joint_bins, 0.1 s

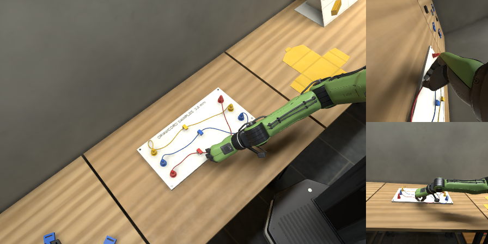R joints -14 31 102 -45 0, 441 -393 34, 14 -48 -86, 98 17 7, 0, tips 15 37 124, 16 56 125, 6 44 74, -10 40 66. Torso joints 793. Base. Camera 684 17 1104, -16 -48 -86, -91 41 -6

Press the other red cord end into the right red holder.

126 129 127 135 130 0 128 128 128 128 128 128 128 128 128 128 128 128 128 128 128 128
